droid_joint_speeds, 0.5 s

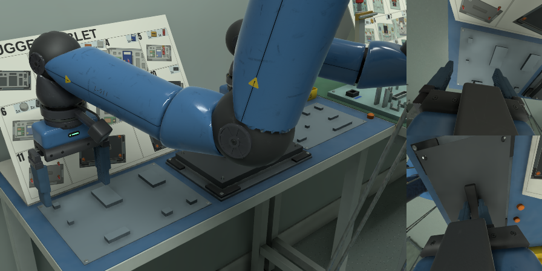R joints -31 8 90 0 -98 -58, 425 -6 41, -1 0 -100, 100 -1 -1, 22. L joints 19 7 95 0 -102 -20, 457 349 67, 0 0 -100, -1 -100 0, 94. Torso joints 751. Base. Camera -173 591 487, 69 -57 -45, -64 -77 0

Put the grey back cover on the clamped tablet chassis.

[0.00, 0.00, 0.03, 0.00, -0.03, 0.00, 1.00, 0.00, 0.00, 0.01, 0.00, 0.00, 0.00, 0.00, 0.000, 0.000, 0.000, 0.000]
